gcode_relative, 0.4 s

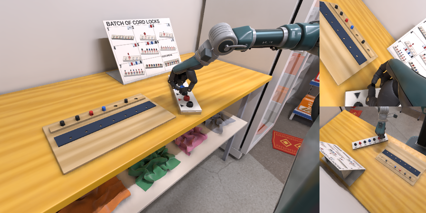R 475 -222 75, 0 0 -100, 95 30 0, 1, tips 18 34 106, 18 57 108, 7 45 63, -10 43 56, -22 42 51. Base. Camera 138 249 367, 57 -62 -53, -71 -70 4

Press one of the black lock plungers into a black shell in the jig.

G91 G1 X-30.4 Y-19.0 Z-1.1 A0.0 B-0.2 C8.0 S0.0
